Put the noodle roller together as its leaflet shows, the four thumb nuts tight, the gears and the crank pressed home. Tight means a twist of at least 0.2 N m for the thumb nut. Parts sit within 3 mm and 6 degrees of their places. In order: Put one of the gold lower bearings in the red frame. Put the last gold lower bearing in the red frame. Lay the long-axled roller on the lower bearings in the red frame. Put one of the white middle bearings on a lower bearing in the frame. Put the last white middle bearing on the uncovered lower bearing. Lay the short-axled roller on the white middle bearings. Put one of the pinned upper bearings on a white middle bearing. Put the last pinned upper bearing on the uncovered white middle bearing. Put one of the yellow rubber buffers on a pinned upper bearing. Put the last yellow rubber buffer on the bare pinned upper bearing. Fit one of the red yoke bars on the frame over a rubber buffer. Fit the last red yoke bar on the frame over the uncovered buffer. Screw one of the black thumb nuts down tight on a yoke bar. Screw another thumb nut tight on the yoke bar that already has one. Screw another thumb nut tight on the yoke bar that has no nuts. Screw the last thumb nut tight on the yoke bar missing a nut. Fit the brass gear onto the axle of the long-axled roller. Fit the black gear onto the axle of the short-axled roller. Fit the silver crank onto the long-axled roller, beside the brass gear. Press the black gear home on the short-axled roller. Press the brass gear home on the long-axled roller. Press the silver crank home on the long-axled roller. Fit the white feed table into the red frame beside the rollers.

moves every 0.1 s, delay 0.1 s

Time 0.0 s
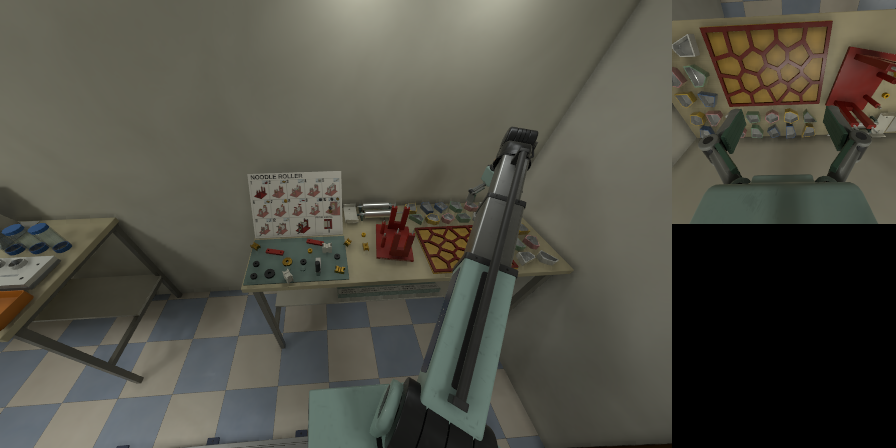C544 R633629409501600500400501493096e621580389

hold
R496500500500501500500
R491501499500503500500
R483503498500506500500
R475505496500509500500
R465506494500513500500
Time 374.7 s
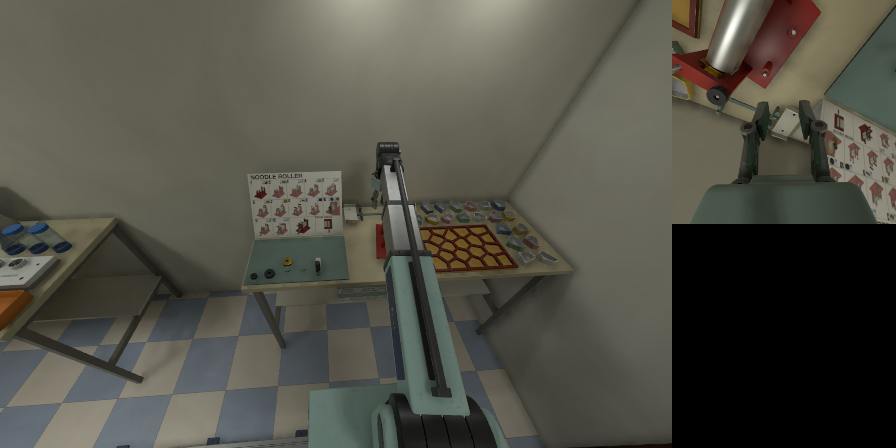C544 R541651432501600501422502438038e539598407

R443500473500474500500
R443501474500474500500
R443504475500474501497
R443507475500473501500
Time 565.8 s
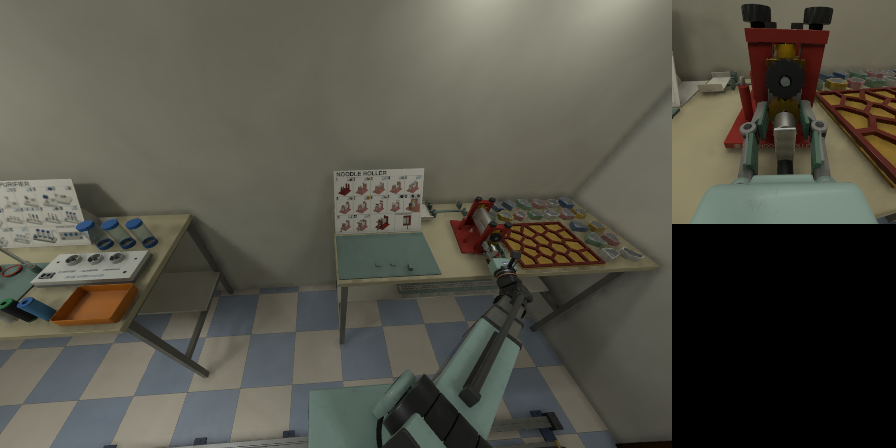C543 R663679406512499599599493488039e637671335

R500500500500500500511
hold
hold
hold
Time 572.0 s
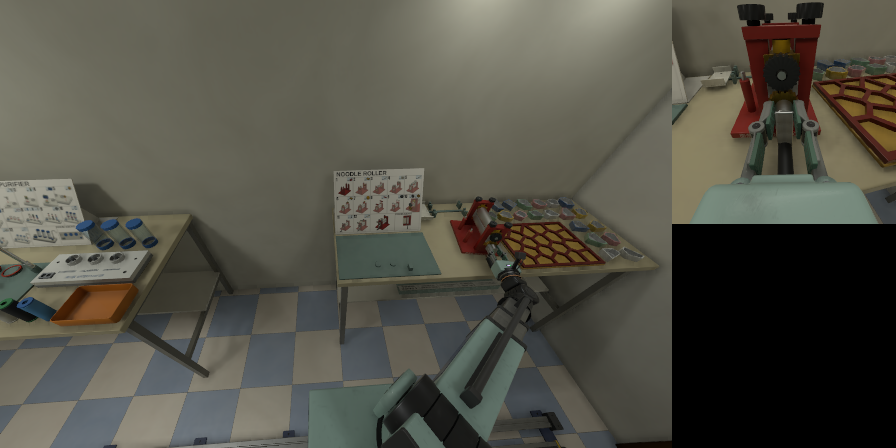C543 R663679401512507599599498488023e637667331

R500500504
R500499503
R500499503
hold
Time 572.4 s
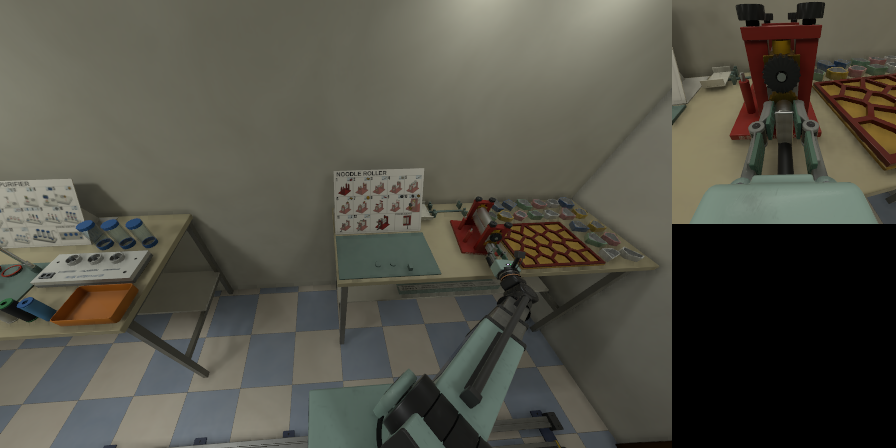C543 R663679402512507599599498488023e637667332

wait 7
R500499502
R500499503
R500499504
hold
R500500505
R501500506
hold
hold
hold
hold
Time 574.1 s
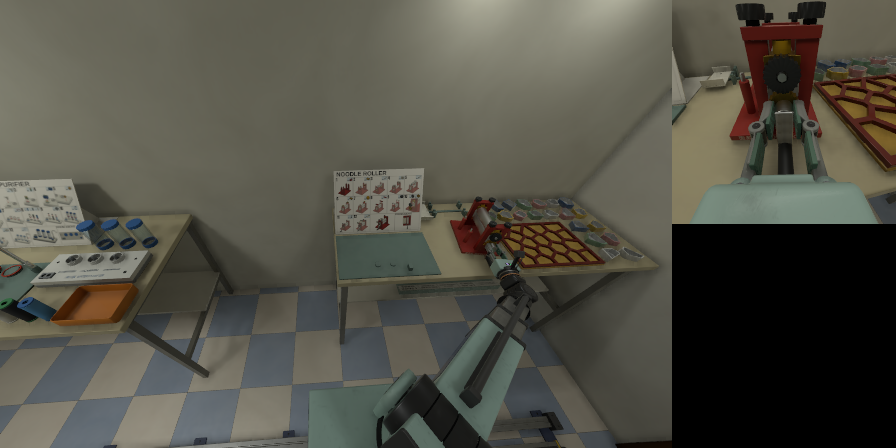C543 R663679403512507599599498488023e637667332

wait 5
R500500505
R500500504
R500500503
R500500502
R500500500
R499499499
R499499497
R499499496
R499500495
hold
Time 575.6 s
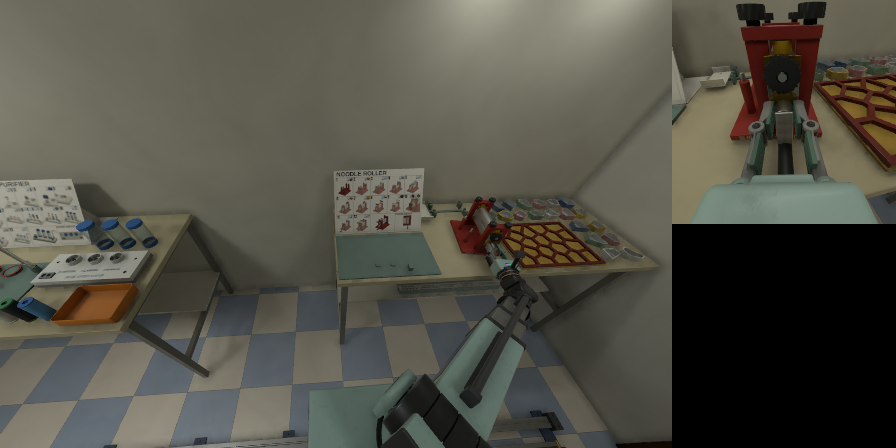C543 R663679402512507599599498488023e636667331

R500500497
hold
hold
hold
hold
hold
hold
hold
R500500497
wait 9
R500500498
R500500499
R501499500
R501499501
R501500502
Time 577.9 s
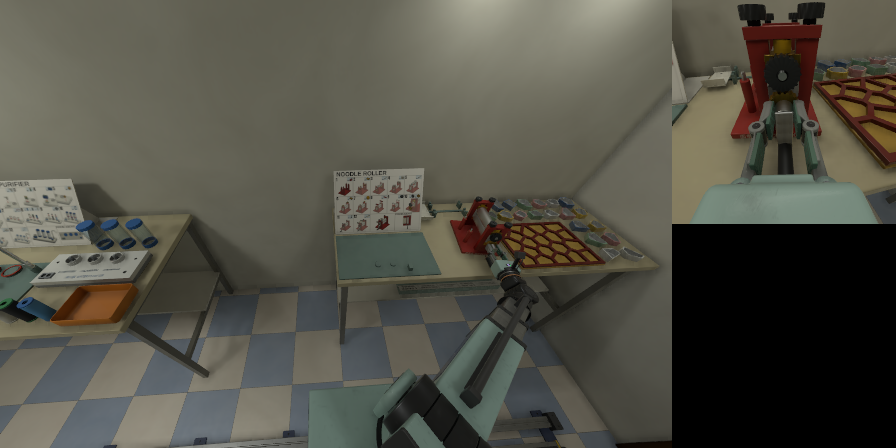C543 R663679402512507599599498488023e637667331

R501500503
hold
hold
hold
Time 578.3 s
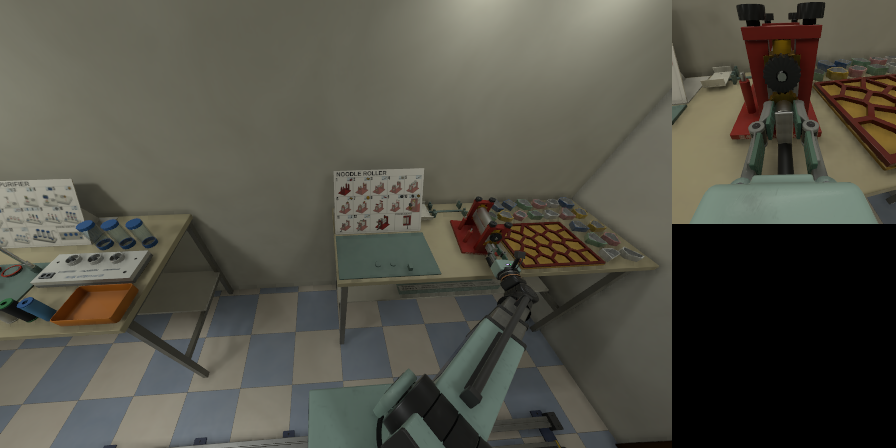C543 R663679402512507599599498488023e637667331

hold
R500499501500501500515
hold
hold
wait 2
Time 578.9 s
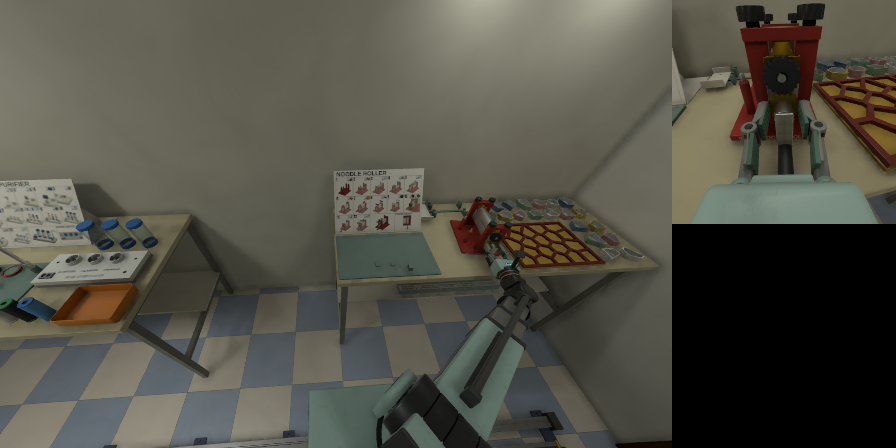C543 R663679403512507599599498488038e637667332

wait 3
R500501496
R499501492
R498501485
R498500480
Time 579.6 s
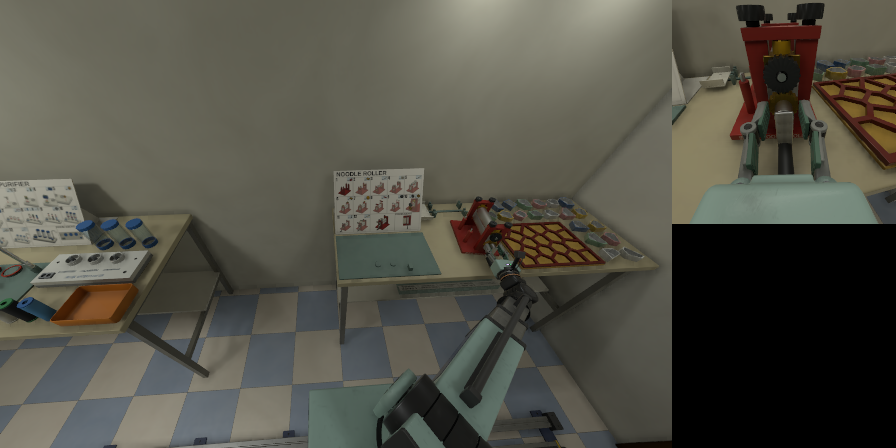C543 R663679401513507599599498487038e636667330

R498500479
R499500481
R499500488
hold
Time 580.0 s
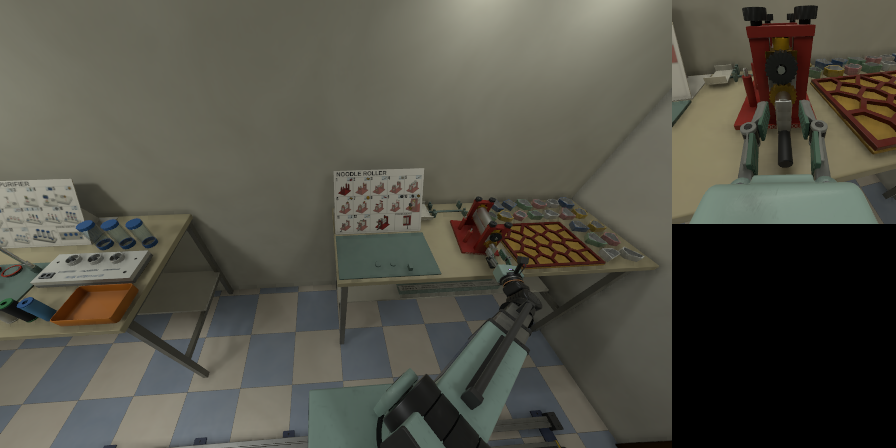C543 R663679396513507599599498487038e635667326

hold
hold
hold
R498498500499499497500
R496496500499498494500
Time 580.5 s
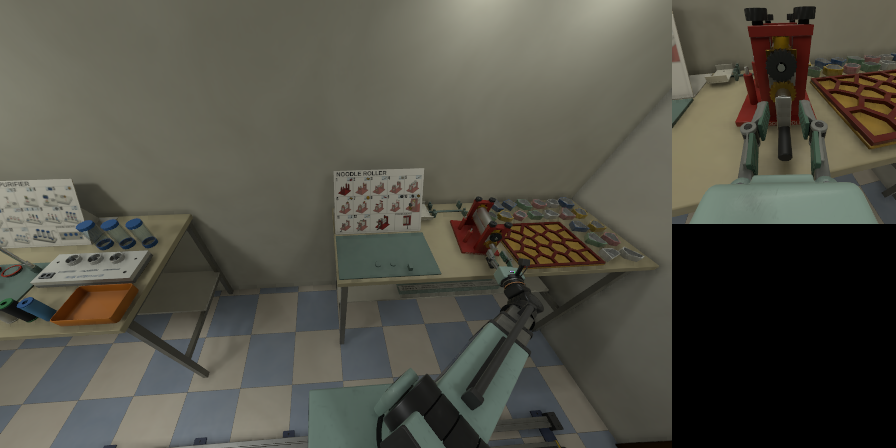C543 R663679394512507599599497488038e635667324

R493492501498497490500
R490489502497496487500
R487486503496494482500
R484483504495493479500
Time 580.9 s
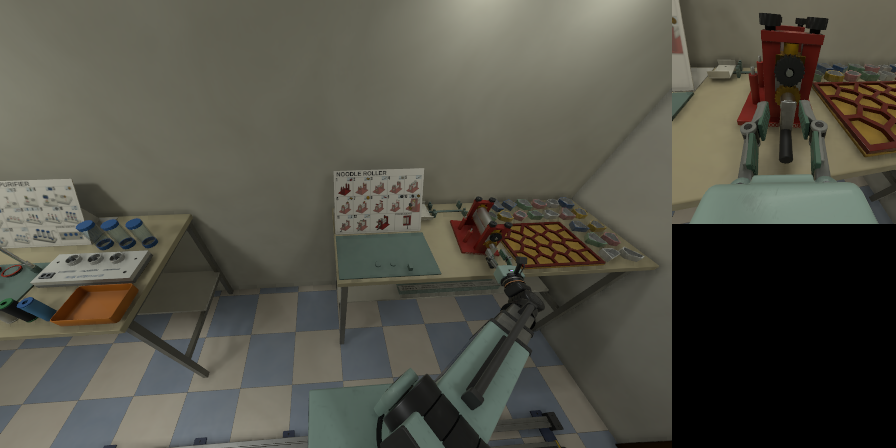C543 R660677395510508599599487491038e634665324

R482484504495492476500
R481485504494491476500
R480487504494490476500
R480488504494490476500
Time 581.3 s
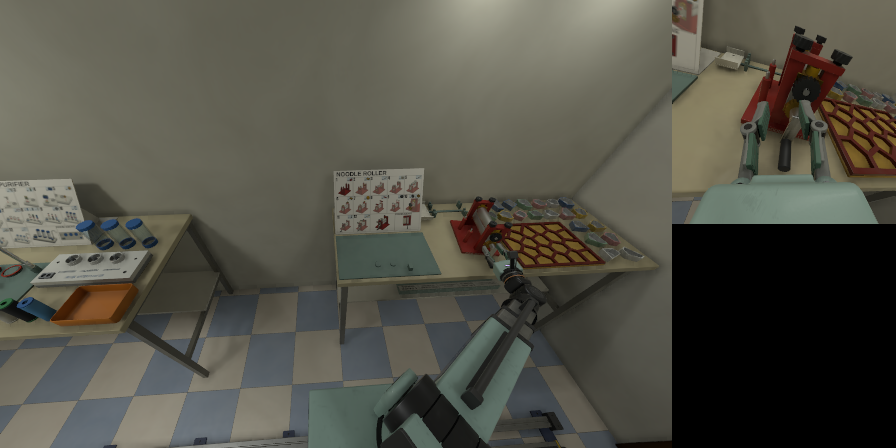C543 R654671396503513599592460502038e632657325

R480489504494489476500
R481490504495489476500
R481492504494488476500
R481494505494488476500
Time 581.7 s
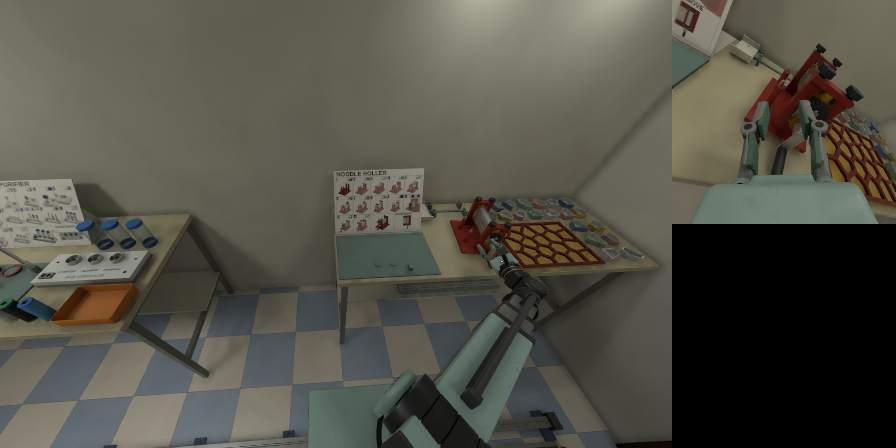C543 R649669397497519598579441514038e630653326

R481494506494488477500
R481496506494487477500
R482496505494487478500
R482498504494486478500
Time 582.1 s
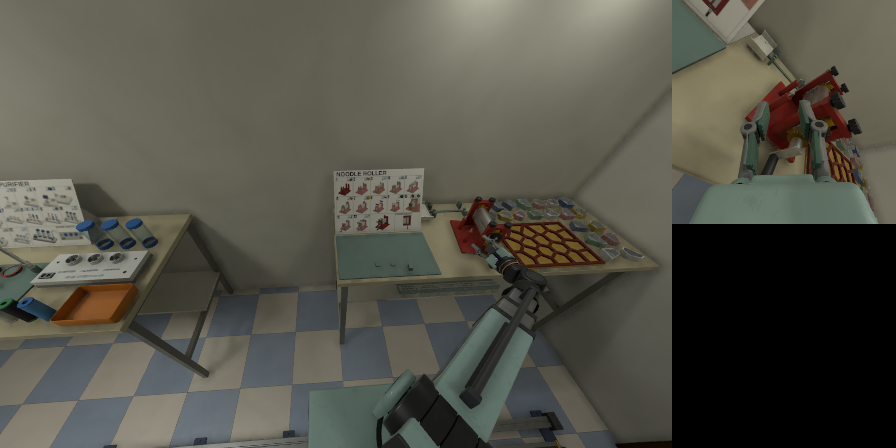C543 R642667399489528595556423529038e629647329

R483499504494486478500
R483500503494486478500
R484500503494485478500
R484501502494485478496
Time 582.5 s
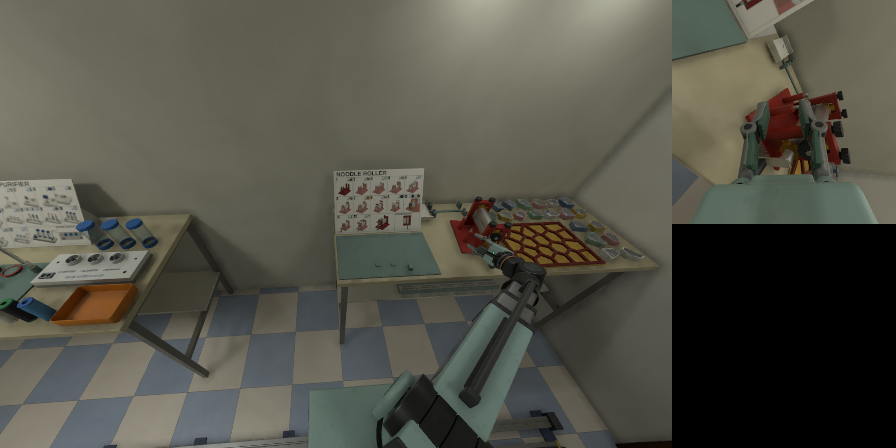C543 R637666400483536592535415540038e628643331

R485501502493485479500
R486502501493484479491
R486503500493484480500
R488504500493483480495
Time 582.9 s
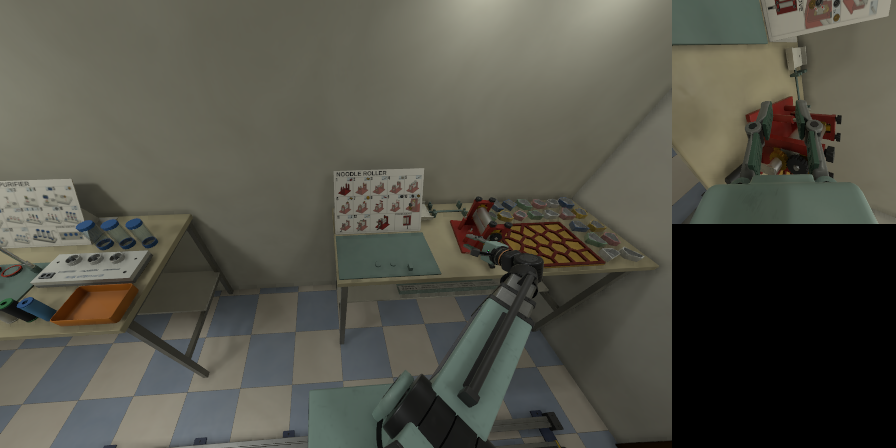C543 R632667401478547585507413550029e626639334

R488504500493483480500
R489504500493483480500
R490504499493483481500
R492505498492483481500
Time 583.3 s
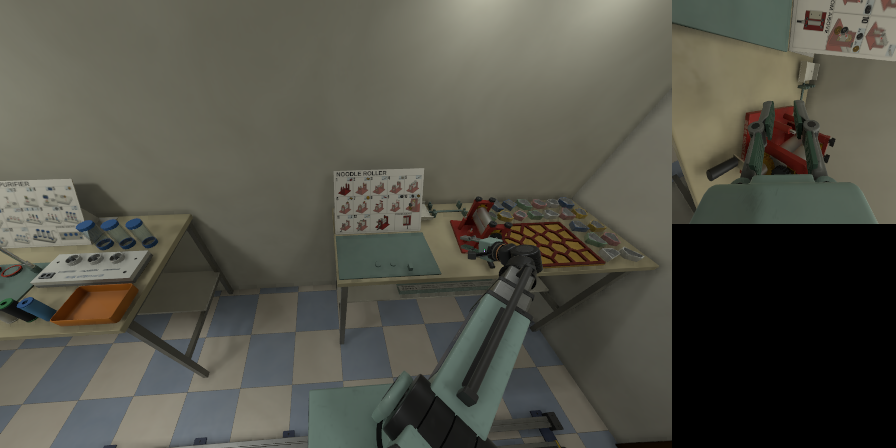C543 R628668401475558577479419555025e625634338

R493505497492482482500
R493505497491482482503
R493504498492482482503
R494504498492482482503
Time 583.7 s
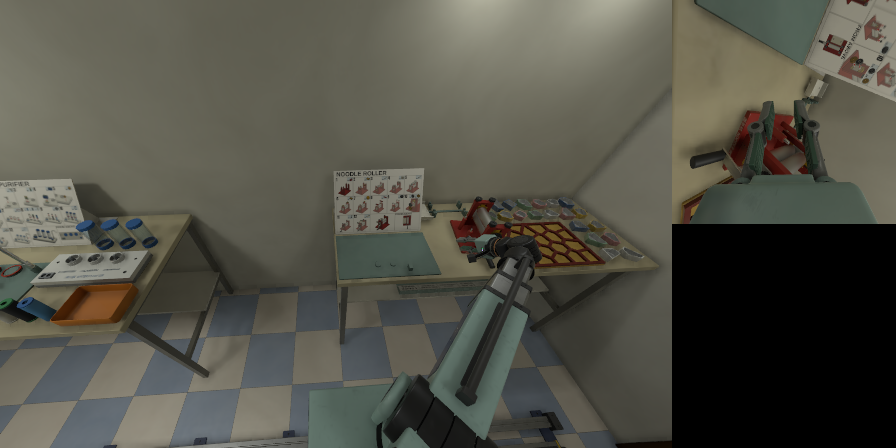C543 R626670400474570567454430555028e624630342

R496504497491481483496
R498503497491480483500
R500502497490480484500
R500502497490480484506
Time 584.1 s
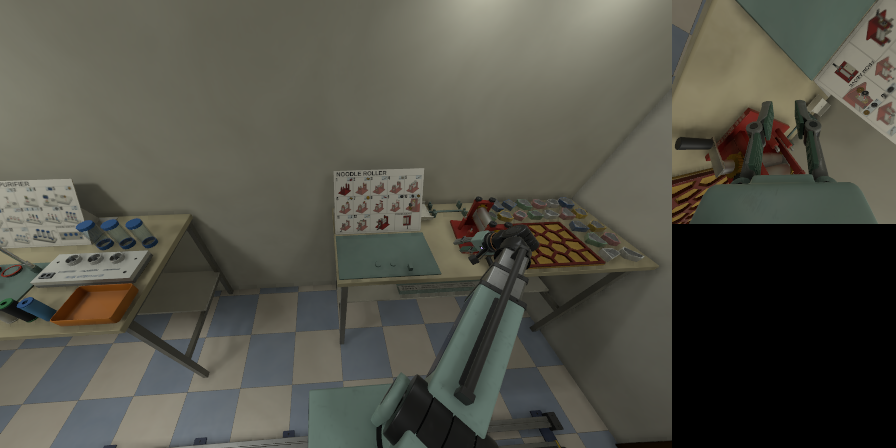C543 R625671399476580555431446548025e623626348

R500501497490480485500
R501500497490480485500
R502499497490480485500
R503498498490480486500
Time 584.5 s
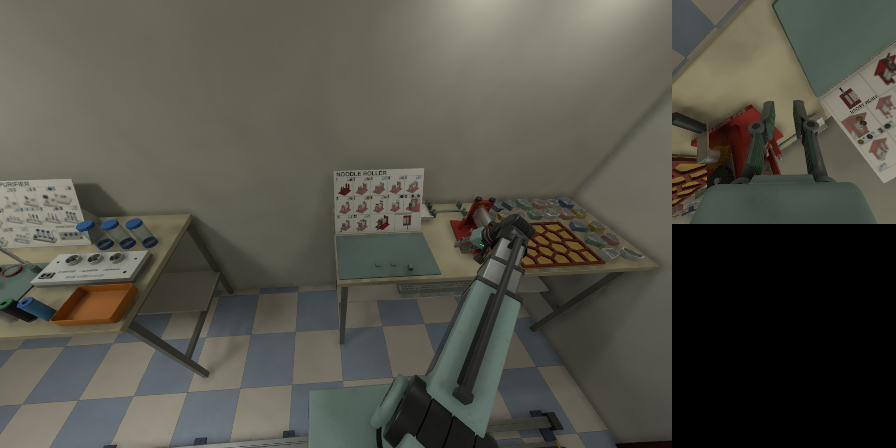C543 R625671398479589541414464536024e622622354

R503498499489480486500
R505497499489479487500
R505496501489479487500
R506495502489478488500
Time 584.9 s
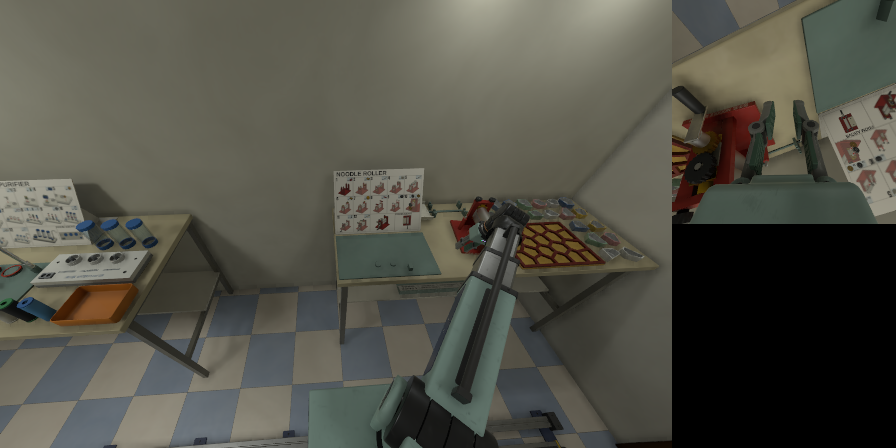C543 R626671397487596524403482517024e620617363

R506494504489478489500
R506493505489478490500
R505492509490477490500
R504491512490477491500
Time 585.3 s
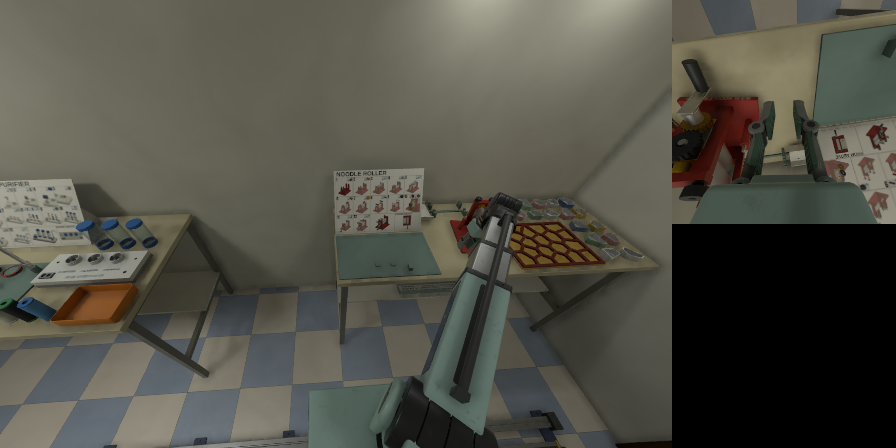C543 R628669398493599512400493497024e619615370

R502490516491476492500
R501490519492475494500
R499491524494475496500
R496492530497474497500
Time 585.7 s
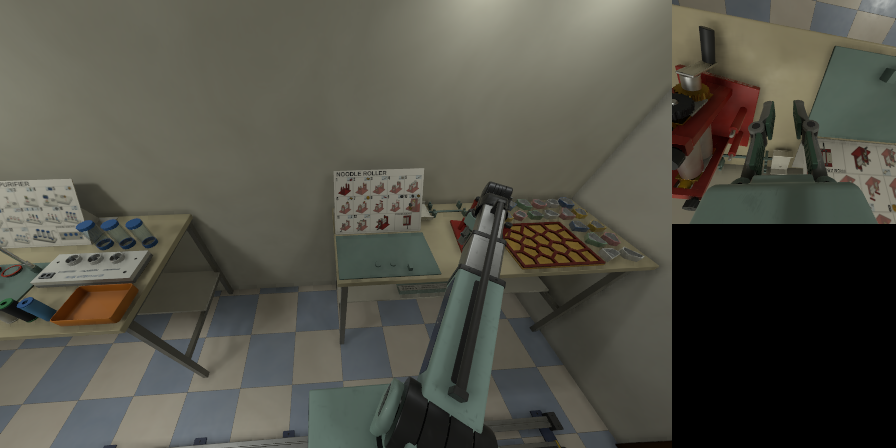C543 R628666404500600501405500468024e617611382

R493492536499474499500
R491492541500473499500
R491494542500473500500
R491495542500473500500
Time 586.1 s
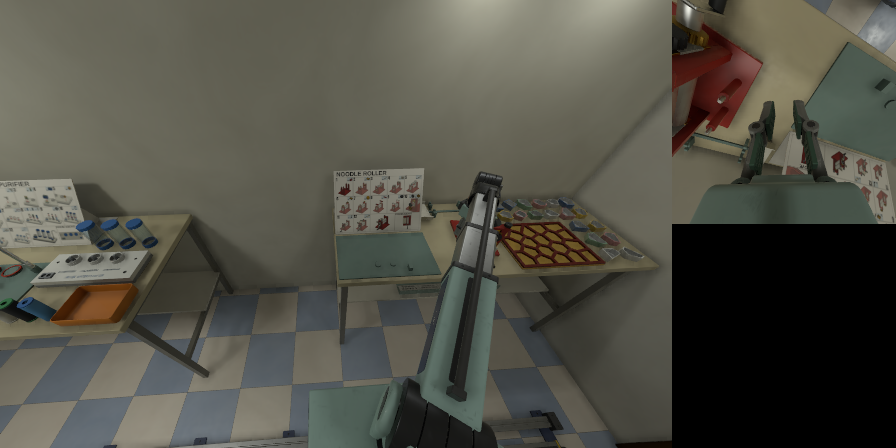C543 R627664414501600500416501446024e615609391

R491498541500473500500
R491499540500473500500
R491502541500473500500
R491504541500473500500
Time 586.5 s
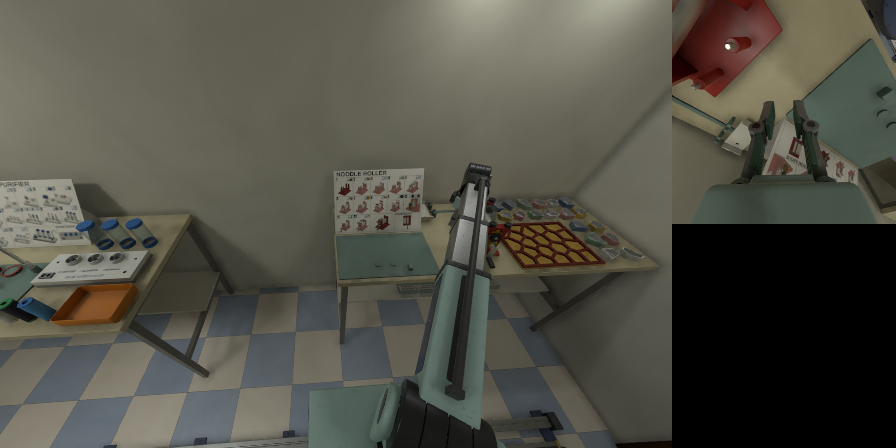C543 R623663428501600500438501421024e613608407

R492506541501473500500
R493508541501473500500
R493510540501473500500
R494511540500473500500
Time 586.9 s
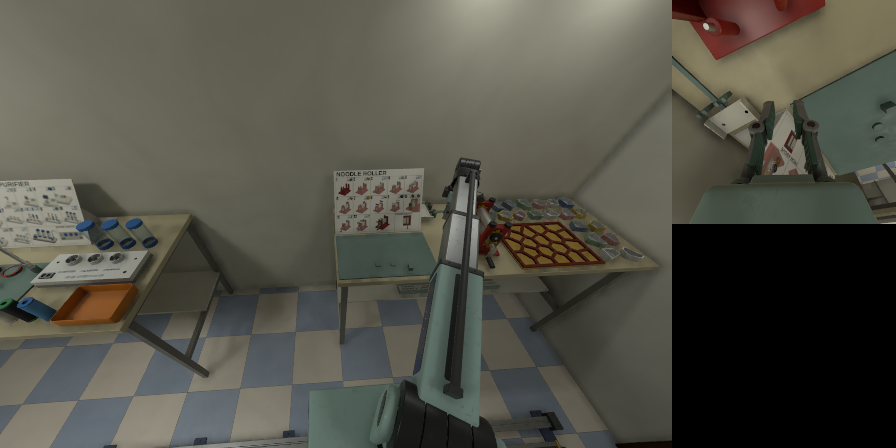C543 R622665439501600501460501408024e611609416

R493512540500473500500
R493513540500474500500
R493515539500477500500
R494518538500481500500
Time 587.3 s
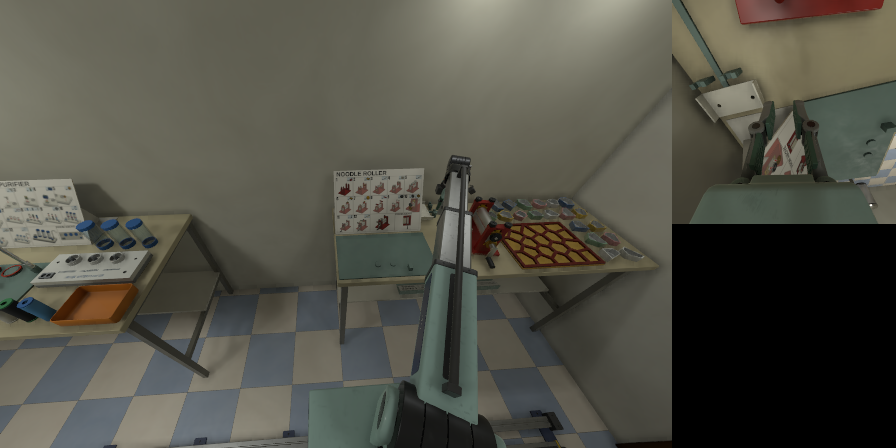C543 R620668452501600501488501401024e610612428

R494517533500485500500
R495514526500489500500
R497508516
R499504508
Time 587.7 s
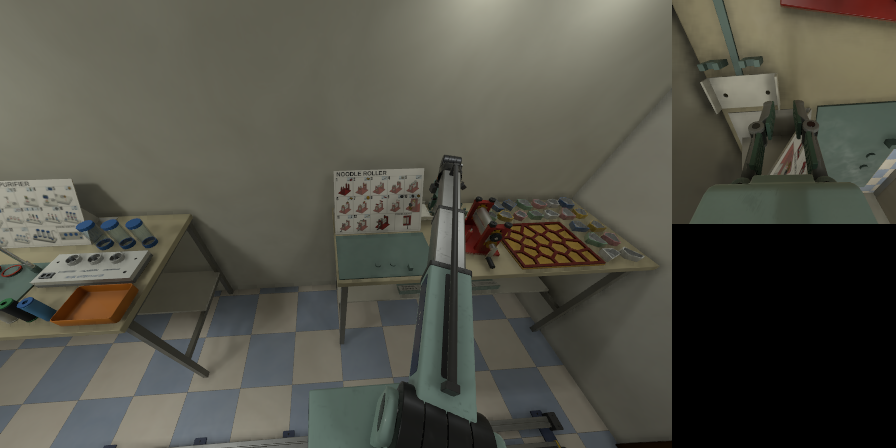C543 R618673462501600501504501400024e609617438

hold
hold
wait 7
R499503501
R499506501500499500500
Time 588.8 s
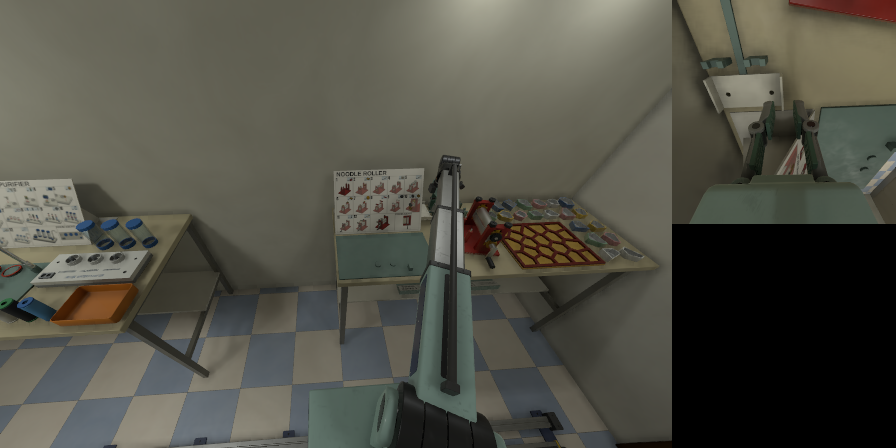C543 R618674463501600501506501400024e609618440

R498512502
R498516503
R497522503501500501500
R497525503
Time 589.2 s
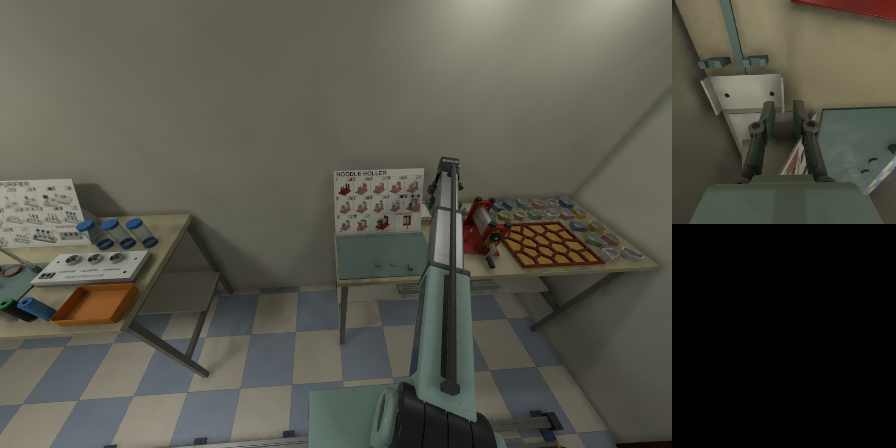C543 R617678464501600501507501400024e608622441

R497525502
R498523501
R498521500
R499519499
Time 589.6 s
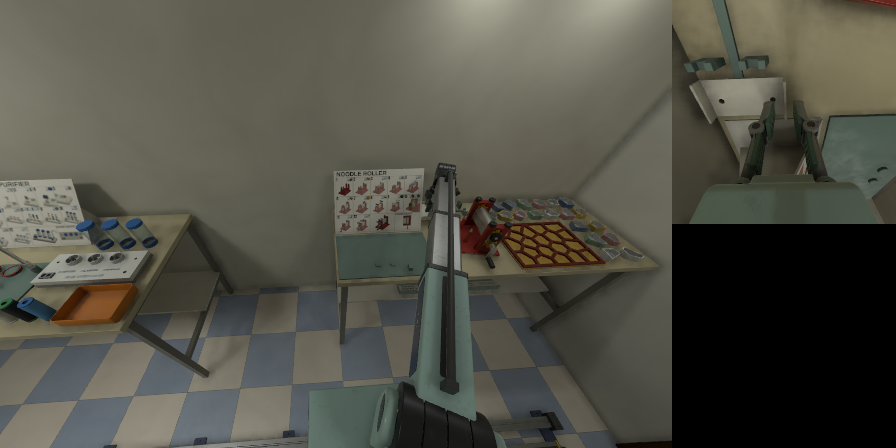C543 R616684464500600502506502400024e608627441

R500516500
R500514500
R500512500
R500509499
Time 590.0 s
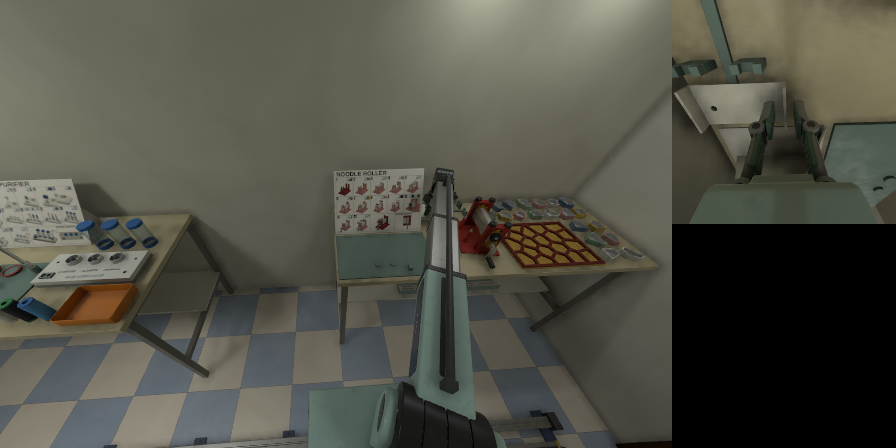C543 R616690464500600502506502400024e608633441

R500506499
hold
R500502500
hold
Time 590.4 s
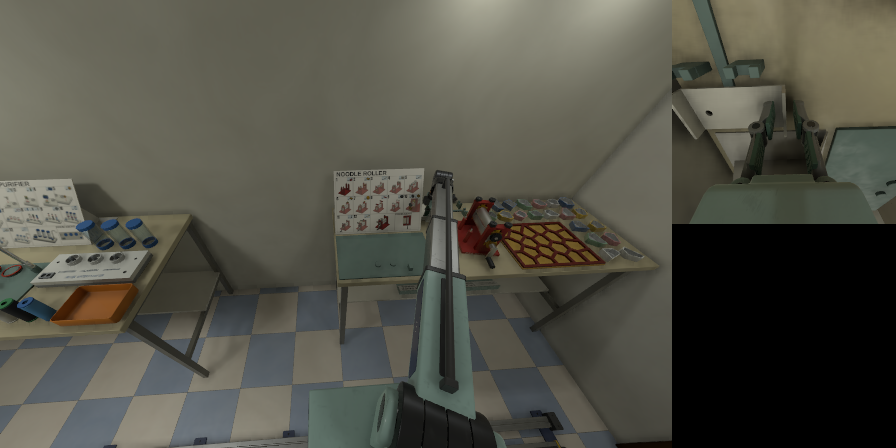C543 R616692464500600502506502400024e608634441

hold
hold
hold
hold
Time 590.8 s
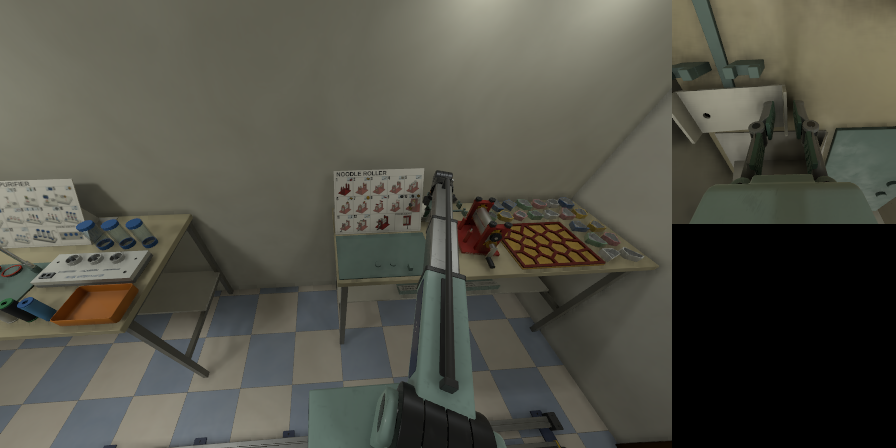C543 R616692464500600502506502400024e608634441

hold
hold
R500500500
hold
R500499500
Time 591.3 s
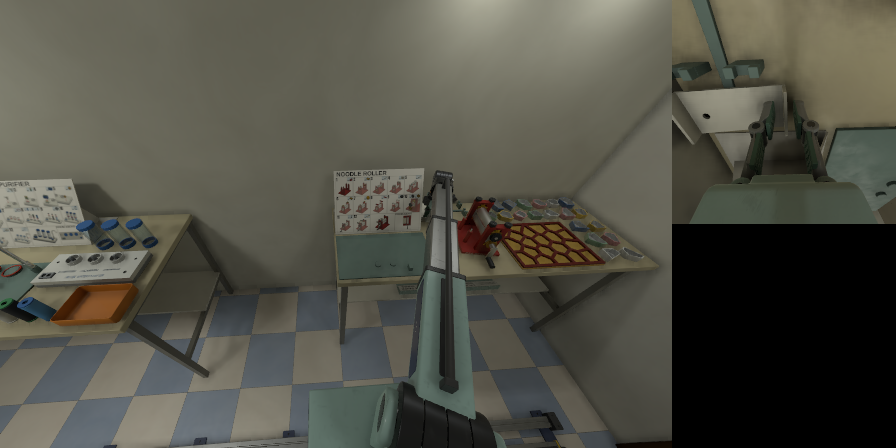C543 R616692464500600502506502400024e608634441

hold
R500499500
hold
hold
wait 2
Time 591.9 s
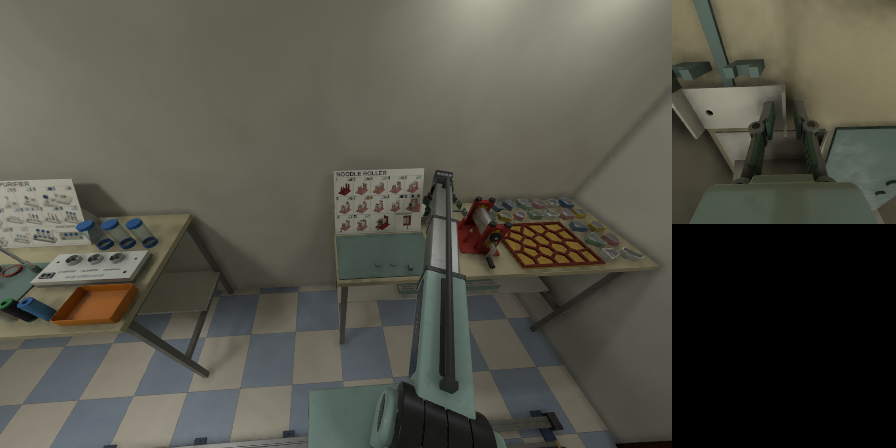C543 R616692464500600502506502400024e608634441

hold
hold
hold
R500500500500499500476
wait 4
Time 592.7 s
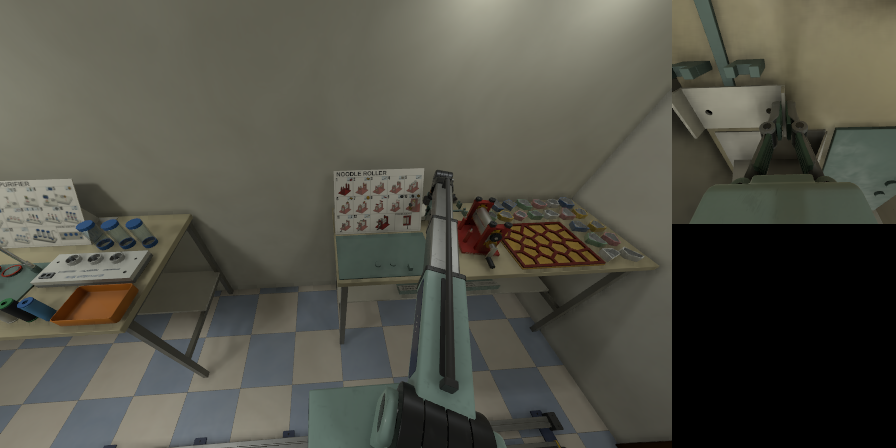C543 R616692464500600502507502400003e608634441

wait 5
R500499500
R500498500
R500496500
R500495500
R500491500
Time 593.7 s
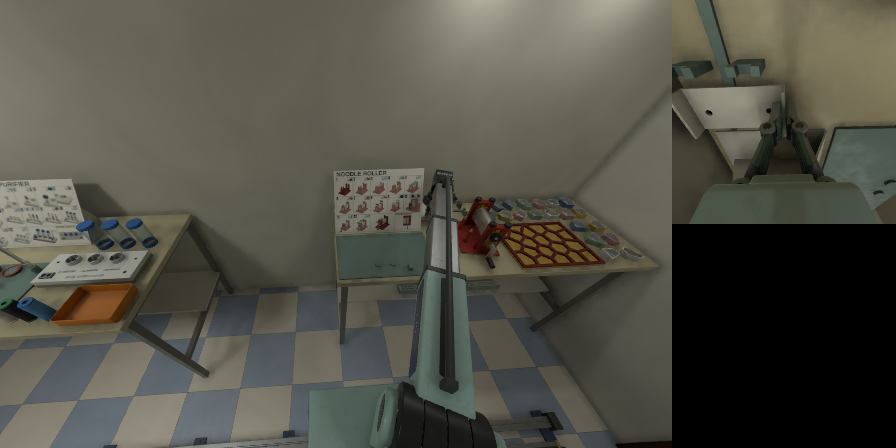C543 R616691464500600502507502400003e608633441

R500488500
R500483499
R500480499
R500480499
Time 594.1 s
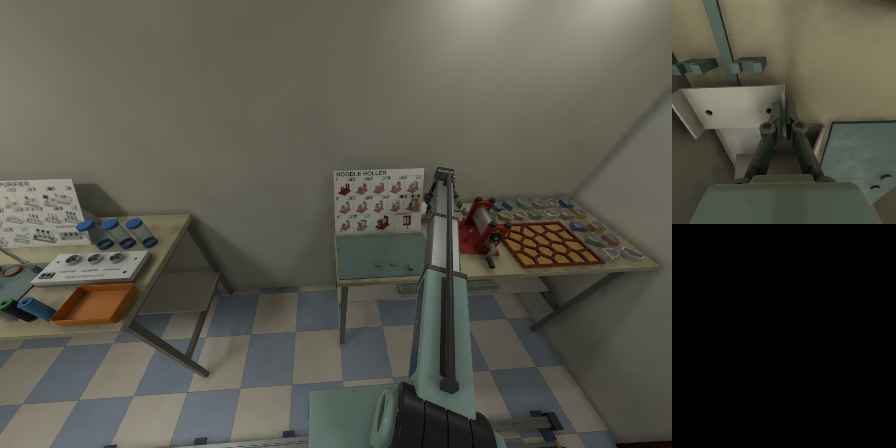C543 R616687464500600502507502400003e608630441

R500481499
R500486499
R500490499
R501494500
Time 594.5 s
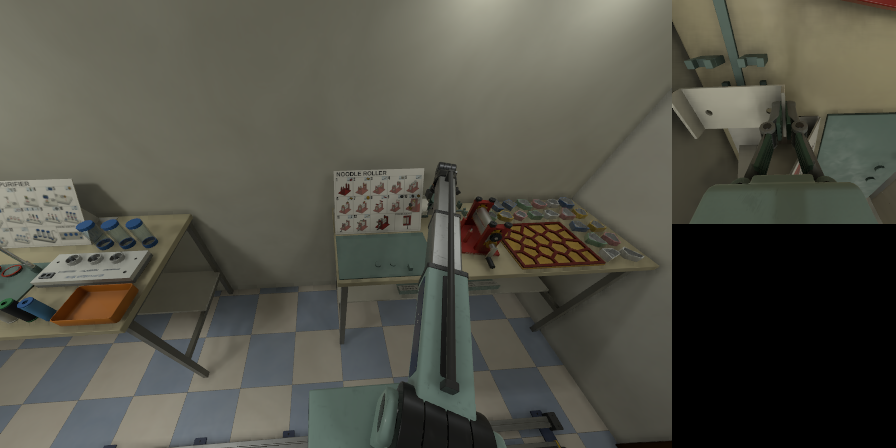C543 R616682463500600502507502400003e608625440

hold
hold
R500499500
hold
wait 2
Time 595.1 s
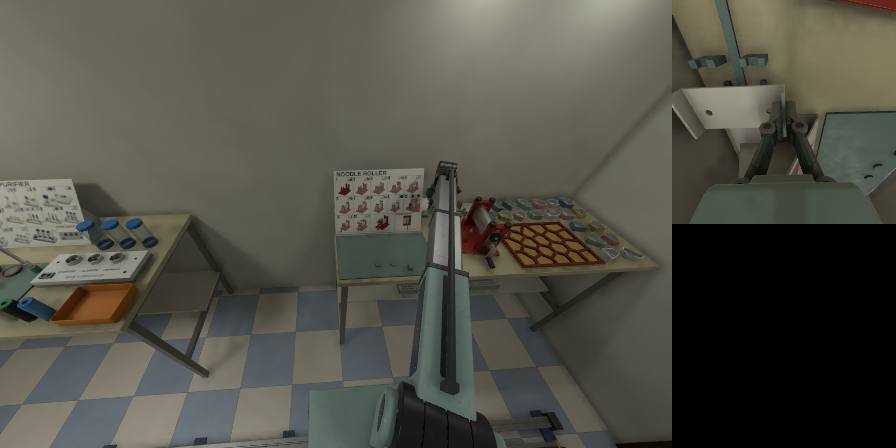C543 R616681463500600502507502400003e608624440

R501496498
R502492496500501500500
R504486492
R505482489
R507477483500502500500
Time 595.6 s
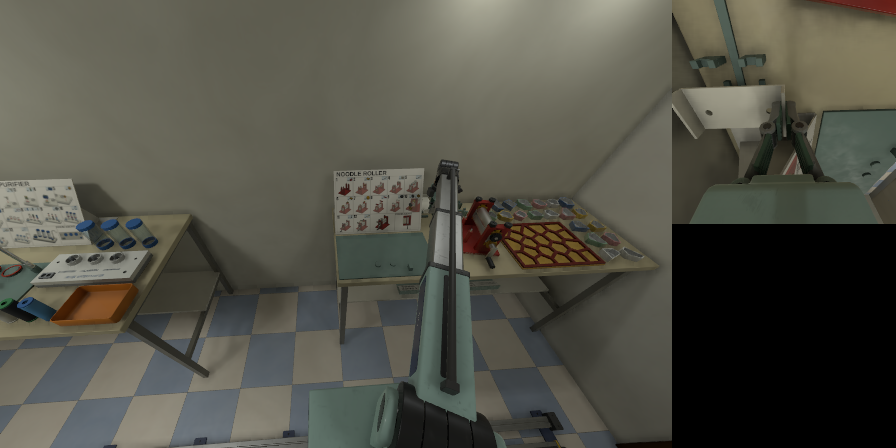C543 R617677462500600502506502400003e609621438

R510475477500503500500
R513475469500504500500
R516477461500505500500
R517479455500506500500
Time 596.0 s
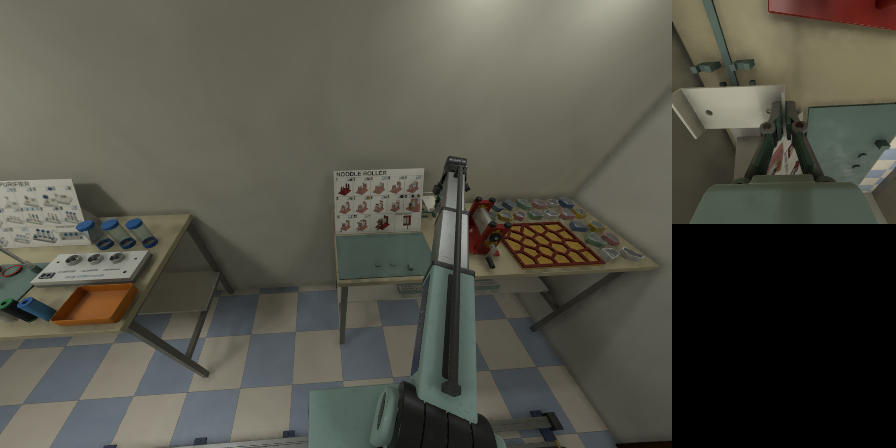C543 R620671455500600502504502400003e611616433

R519481452500506499500
R520486454500506499500
R519491458500505499500
R519495461500505500500
